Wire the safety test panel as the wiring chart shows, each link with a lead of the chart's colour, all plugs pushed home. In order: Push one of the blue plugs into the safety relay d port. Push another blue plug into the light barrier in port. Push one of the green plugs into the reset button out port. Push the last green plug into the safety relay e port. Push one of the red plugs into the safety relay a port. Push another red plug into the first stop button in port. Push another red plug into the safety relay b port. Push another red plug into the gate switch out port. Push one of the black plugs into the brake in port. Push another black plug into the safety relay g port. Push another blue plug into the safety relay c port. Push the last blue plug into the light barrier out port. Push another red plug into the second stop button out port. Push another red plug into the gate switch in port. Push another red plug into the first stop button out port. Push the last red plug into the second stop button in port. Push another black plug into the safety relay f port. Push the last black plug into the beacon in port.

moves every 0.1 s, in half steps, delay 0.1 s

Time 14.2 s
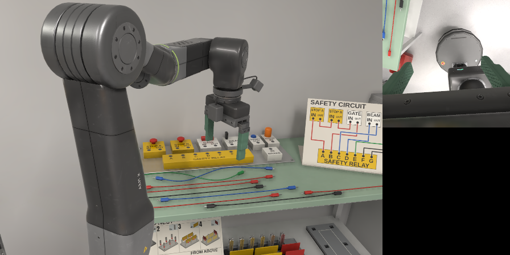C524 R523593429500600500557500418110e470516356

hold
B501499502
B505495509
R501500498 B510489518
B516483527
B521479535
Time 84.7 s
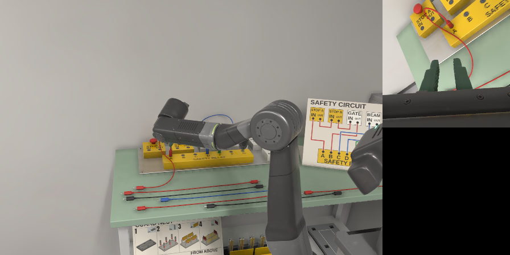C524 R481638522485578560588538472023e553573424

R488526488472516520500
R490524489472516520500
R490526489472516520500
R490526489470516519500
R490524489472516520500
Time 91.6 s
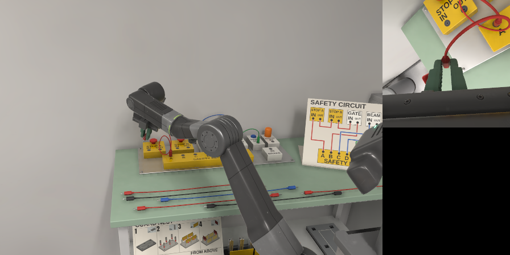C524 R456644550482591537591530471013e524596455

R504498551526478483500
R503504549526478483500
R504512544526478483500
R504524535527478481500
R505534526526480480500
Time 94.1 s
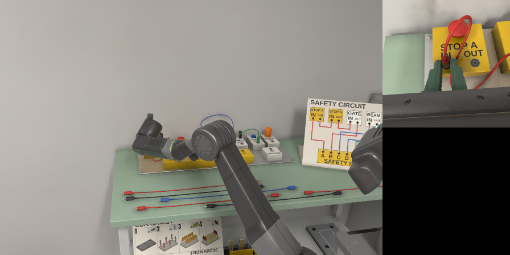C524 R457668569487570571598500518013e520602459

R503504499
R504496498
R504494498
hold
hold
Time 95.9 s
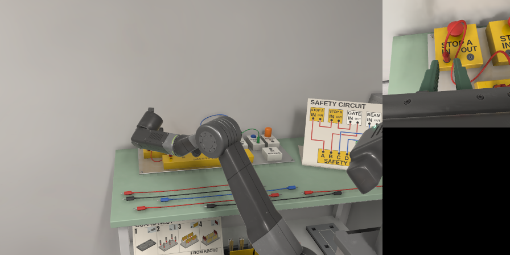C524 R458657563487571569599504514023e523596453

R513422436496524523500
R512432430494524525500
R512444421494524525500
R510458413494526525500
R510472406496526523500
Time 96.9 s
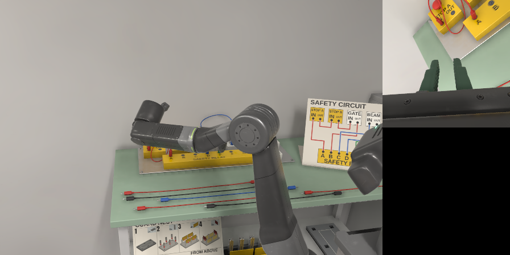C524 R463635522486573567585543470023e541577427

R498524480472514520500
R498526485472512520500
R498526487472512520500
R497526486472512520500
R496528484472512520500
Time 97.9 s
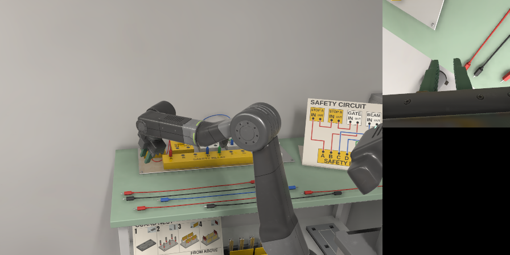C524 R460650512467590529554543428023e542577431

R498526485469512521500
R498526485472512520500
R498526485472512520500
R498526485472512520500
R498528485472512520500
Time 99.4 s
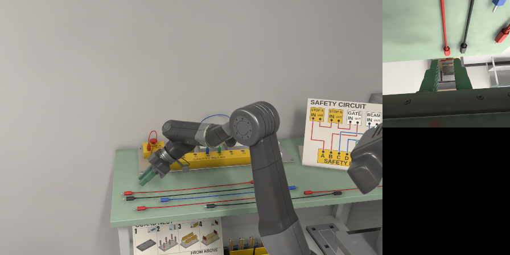C524 R457669503430570488517500401023e544580442

R490504497
R476512493
R458522489500498500500
R449528488
R459530491500498500500
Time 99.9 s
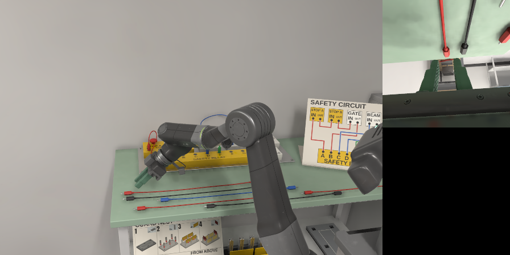C524 R451671502430570488518500402023e540582443

R475528494
R489522496
R496514495
hold
hold
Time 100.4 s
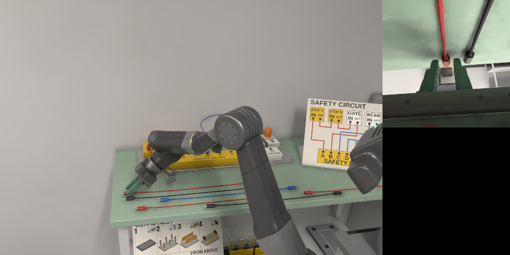C524 R444678500430571487518500402023e535586446

hold
R503498499500500500477
hold
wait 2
R501498498
hold
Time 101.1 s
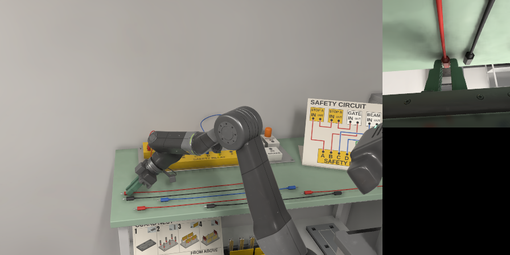C524 R444679500430571487518500402013e535586446

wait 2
R503486499
R504472500502498501500
R510456503507496497500
R516446508511492493500
R527444514516486489500
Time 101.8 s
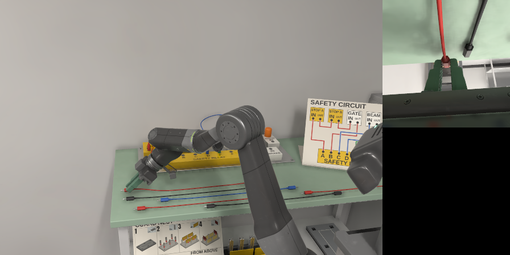C524 R445674501431571487520502402013e536584444

R534448521521482485500
R538450523524480484500
R538452523525478482500
R539454524525478482500
R541456525526478483500
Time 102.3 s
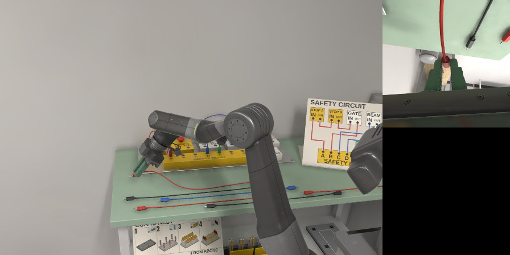C524 R453660506443582492537516408013e540581441

R545462527526478483500
R546466528526478483500
R550470530525480482500
R551470531525480482500
R551472531526478483500
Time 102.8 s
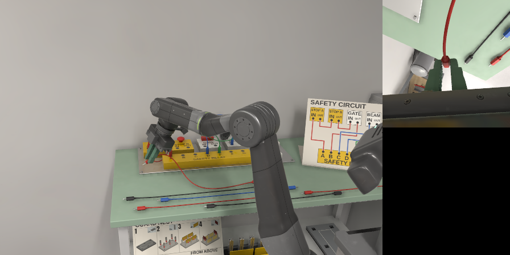C524 R465651514458591502558529424013e544579438

R551472531527478481500
R550472530526480480500
R549474532525480482500
R547478535526478483500
R544482540526478483500
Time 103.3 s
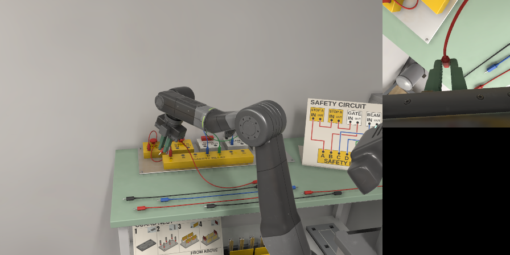C524 R478643523472594517576533445013e547578436

R536490545526478483500
R531498554525480482500
R527504556525480482500
R526506558526478483500
R523506558526478483500
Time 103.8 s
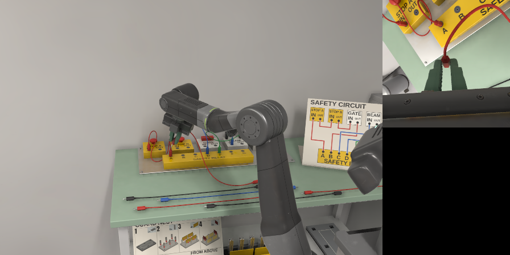C524 R487642536482592534590529469013e547578438

R523506558526480483500
R524506557527480481500
R524510554527478481500
R518522544526478483500
R514534534526478483500
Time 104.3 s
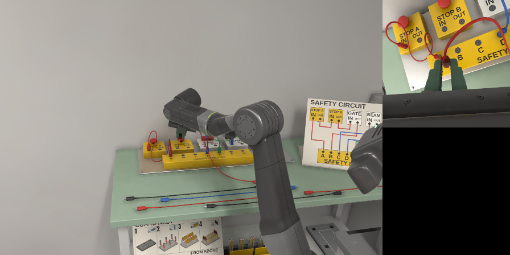C524 R493644552488584553598518495013e546580442

R512544523526480483500
R510552515525482485500
R507554509519484488500
R504550505511488493500
R502536501507494497500
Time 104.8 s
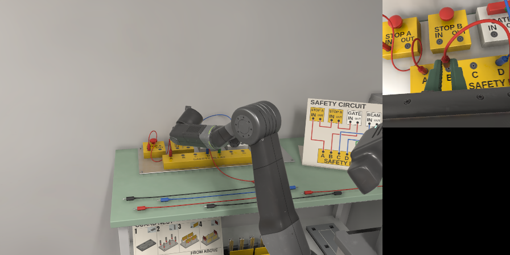C524 R496657558488573568599502515013e545581445

R503522499
hold
hold
R502498497
hold
hold
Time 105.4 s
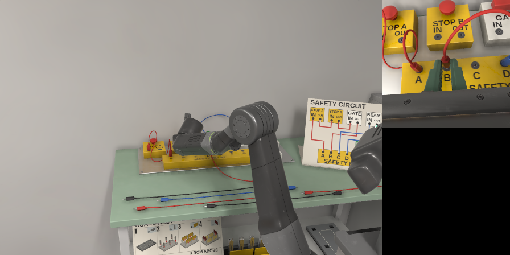C524 R496663558487571569598500518013e544582446

R501502498
R500508500
R501512498
R501512498
R501516498
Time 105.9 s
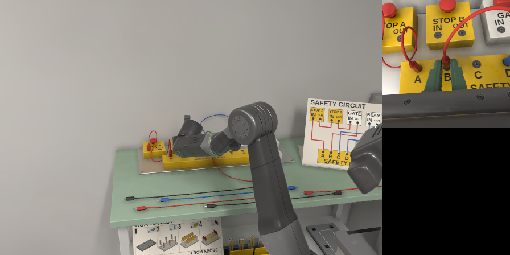C524 R496665559488571569598500518013e544582447

R501522498
R501526498
R502526497
R501524498
hold
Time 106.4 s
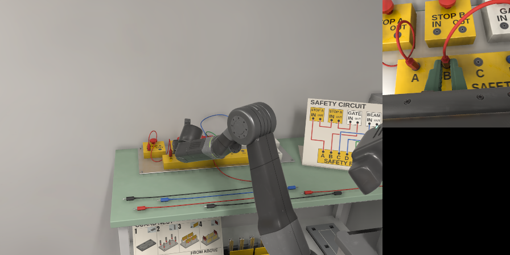C524 R496668559487570571598500518013e543583448

R501506498
R501496498
R501494498
hold
hold
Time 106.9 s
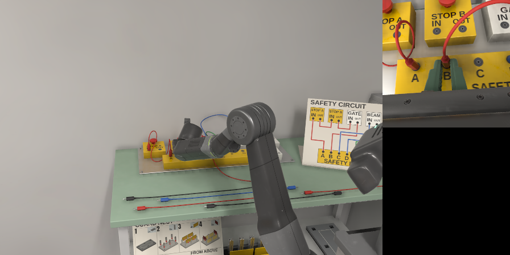C524 R496668559488571569598500518013e543583448

R501494498502500501510
hold
hold
hold
hold
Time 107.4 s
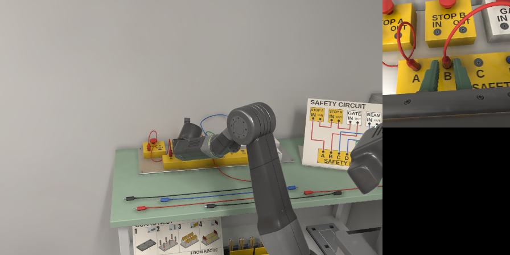C524 R495667559487571569598500518023e543583448

hold
R503494495
R504484489
R506466478501498498500
R508448467500496496500
R509434454501492491500
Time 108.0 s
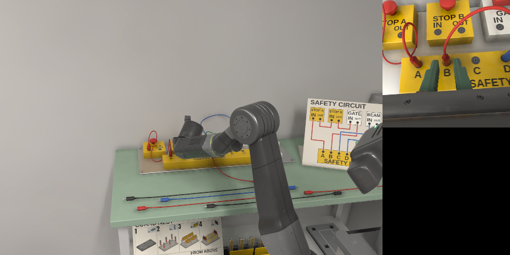C524 R496663556488571570598499518023e545581445

R511426446502484485500
R513424440502480480500
R515424437504478477500
R525430438504476477500
R543442444503474476500
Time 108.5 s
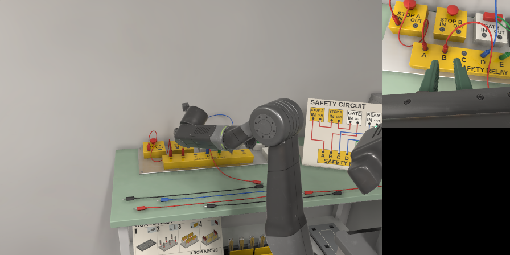C524 R499643540488571570592483534023e555574430

R558456453501476475500
R570474461501478475500
R570492472496480476500
R562506482487484476500
R548518489480488474500
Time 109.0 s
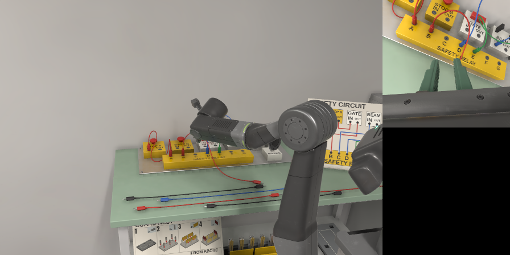C524 R515636530489574566577464553023e568570416

R542524492476490474500
R538528495474492473500
R538528495474492473500
R538528495473492475500
R539526493475492476500
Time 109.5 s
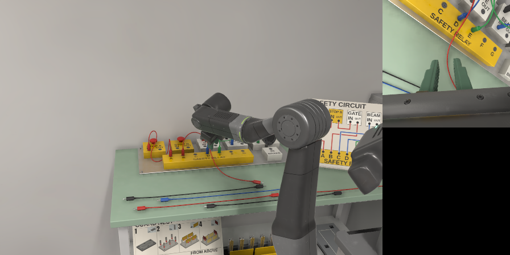C524 R526643528504588547562461568023e566571420

R538526495476490474500
R539528493474490473500
R538526495473492475500
R538526495475492476500
R541526494476492474500
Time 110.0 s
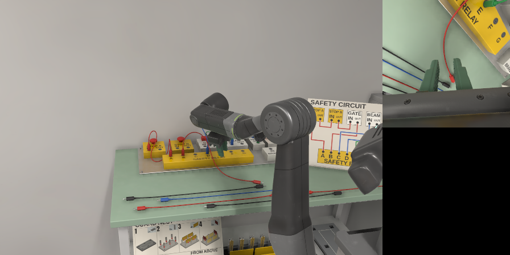C524 R536650527522594526547466582023e561573429

R539526493474492473500
R538526495474492473500
R538528495475490476500
R539528493475490476500
R539526493476492474500
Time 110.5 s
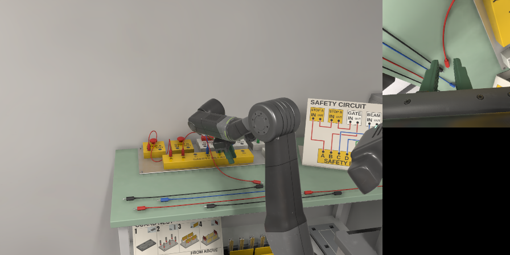C524 R547658525542590507532478592023e556576439

R538526495474492473500
R536528494474492473500
R535528493476492474500
R534528495477492477500
R528522496481492481500
